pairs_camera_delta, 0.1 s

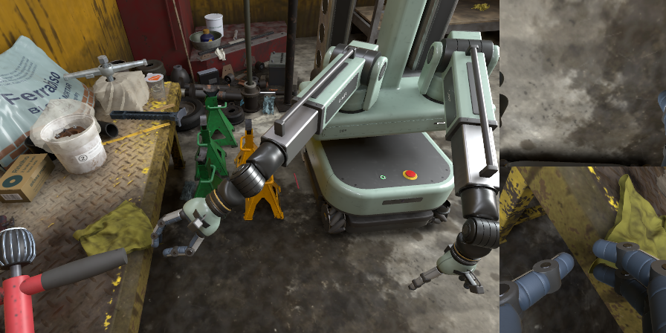R -195 181 677, -78 62 12, -63 -77 -10, 16, tips 0 -16 146, 12 17 146, -12 16 146. L 533 328 834, 4 73 68, -100 8 -3, 126, tips 0 75 145, 12 -74 147, -12 -74 147. Camera 1024, -4 -73 -68

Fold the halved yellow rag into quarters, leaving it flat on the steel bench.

R: position x=-3 y=-3 z=+0 rotation rx=+0.0 ry=+0.0 rz=+0.0 grip=-8 thumb thumb_x=+0 thumb_y=+5 thumb_z=+0 index index_x=+0 index_y=-3 index_z=+0 middle middle_x=+0 middle_y=-3 middle_z=+0
